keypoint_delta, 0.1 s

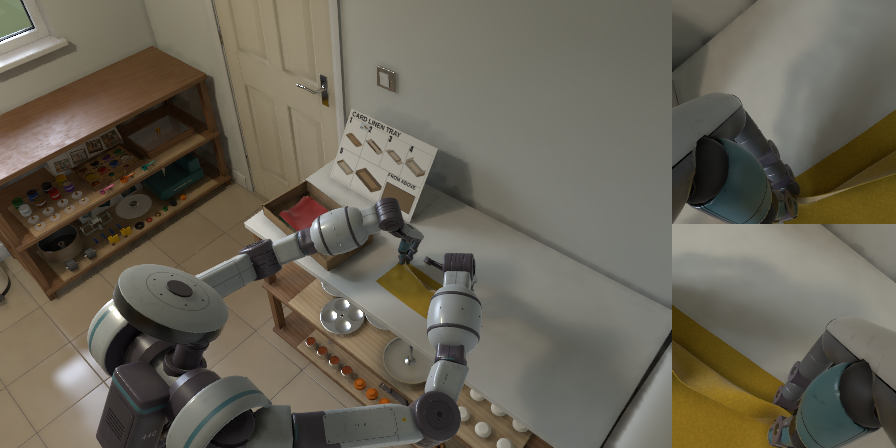R 303 1461 1085, -16 97 -18, 64 24 73, 0, tips 21 47 155, 30 67 156, 5 65 156. L 155 1458 1273, -18 97 -16, -74 -24 -63, 0, tips 21 -50 154, 30 -65 156, 5 -61 155. Base. Camera 2293, -4 71 71, 100 6 0

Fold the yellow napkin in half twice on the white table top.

R500500500t501516495i499490497m501494497 L502502501501500501501500501t501487496i499511496m500503499 B500500500
